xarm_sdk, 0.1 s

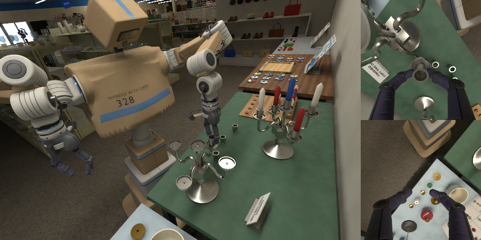R 288 -326 261, 0 0 -100, 62 78 1, 36, tips 0 -27 146, 0 26 146. L 414 129 186, 1 0 -100, -92 40 -1, 24, tips 0 20 146, 0 -21 146. Base. Camera 799 -281 637, -70 49 -53, 63 77 -12
right.set_servo_cartesian([288.0, -326.4, 261.2, 179.7, 0.1, 141.4])
right.set_gripper_position(244)
right.move_thumb(0.0, -26.9, 145.7)
right.move_index(0.0, 26.0, 146.2)
left.set_servo_cartesian([413.6, 128.7, 186.4, -179.6, 0.2, -113.7])
left.set_gripper_position(161)
left.move_thumb(0.0, 19.9, 145.7)
left.move_index(0.0, -20.6, 145.9)
base.move(0.0, 0.0, 0.0)

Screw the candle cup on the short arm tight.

right.move_index(0.0, 26.5, 146.1)
left.set_servo_cartesian([413.6, 128.4, 186.6, -179.6, 0.2, -114.7])
left.set_gripper_position(60)
left.move_thumb(0.0, 10.2, 142.6)
left.move_index(0.0, -7.1, 141.3)
